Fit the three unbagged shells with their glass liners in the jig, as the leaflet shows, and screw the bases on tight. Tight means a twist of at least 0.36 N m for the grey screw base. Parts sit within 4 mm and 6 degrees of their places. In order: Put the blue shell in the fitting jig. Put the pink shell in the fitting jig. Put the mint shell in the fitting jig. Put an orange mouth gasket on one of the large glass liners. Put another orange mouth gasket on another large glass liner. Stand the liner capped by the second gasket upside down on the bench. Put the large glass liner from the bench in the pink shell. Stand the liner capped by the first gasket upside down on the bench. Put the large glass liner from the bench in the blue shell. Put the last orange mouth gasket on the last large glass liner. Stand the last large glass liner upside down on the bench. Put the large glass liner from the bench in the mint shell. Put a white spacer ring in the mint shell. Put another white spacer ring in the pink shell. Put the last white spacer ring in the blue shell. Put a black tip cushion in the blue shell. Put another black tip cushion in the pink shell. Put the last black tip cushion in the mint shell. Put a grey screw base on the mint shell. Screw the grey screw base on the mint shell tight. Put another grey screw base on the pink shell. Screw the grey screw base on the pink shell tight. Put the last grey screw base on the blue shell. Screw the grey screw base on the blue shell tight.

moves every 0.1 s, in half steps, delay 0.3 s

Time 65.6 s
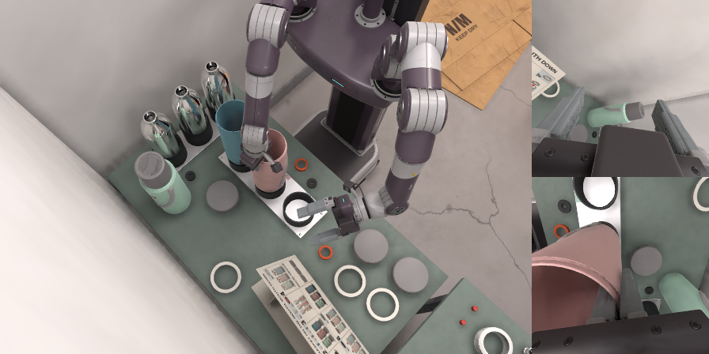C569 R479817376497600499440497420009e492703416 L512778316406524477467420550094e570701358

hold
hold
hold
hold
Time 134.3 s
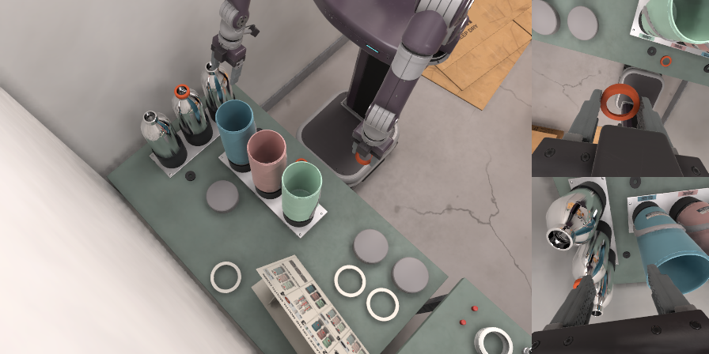C569 R456792442475595480574505433070e496677475 L556786370500600500428501569050e577670403

R537484441479486515500 L452484525501530502500e474494511
R541488448479488515500e528510485 L455490525503528501500
R543484449479488515500 L454488524500528500500e475496508
R549490455480486513500e527512486 L456492525500528500500
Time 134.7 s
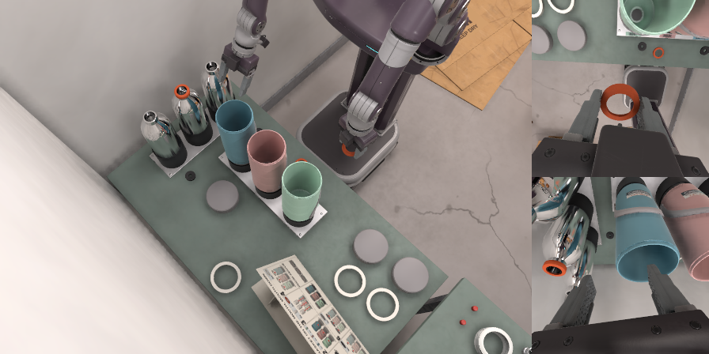C569 R462790429467588465580506440070e502677472 L546782375500600499444501583050e574669408

R551484456477486512500 L455490523501528502500e475498508
R555486463478486509500e526514489 L456494525501528502500
R555480463476486510500 L454490524501528502500e475500508
R554484466478486509500e524516490 L456494525500528500500
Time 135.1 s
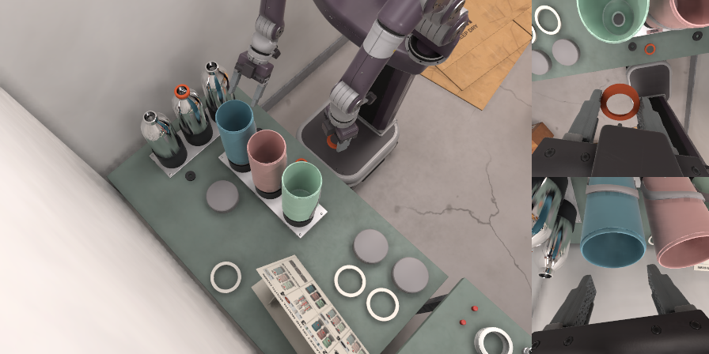C569 R471788418461577449584507446070e508678468 L536779380501600500463501593050e569670411

R550480466477486507500 L454494519500528500500e471504506
R554484470477484507500e522520491 L453500522501528502500
R556478474475484508500 L450494521501530502500e471506506
R562482484476486506500e525522492 L455498521500530500500
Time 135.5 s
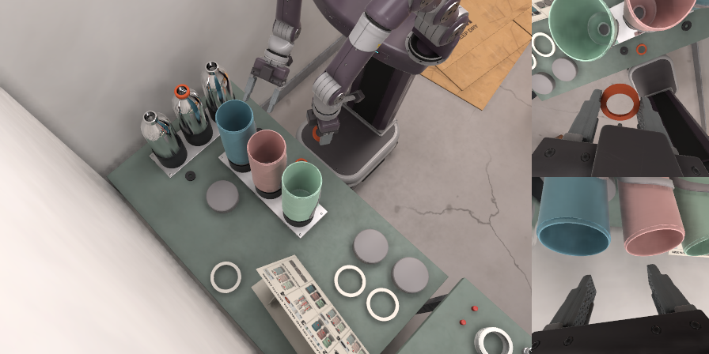C569 R482784410462565434589505454070e514680464 L526778384501600500484500599050e565671414

R562478486476486506500 L454494519501530502500e471508506
R563484491478486505500e522524491 L457500522501528502500
R557480493477486503500 L458496519499526503500e471508506
R551484494481486503500e518518495 L461502516500518504500
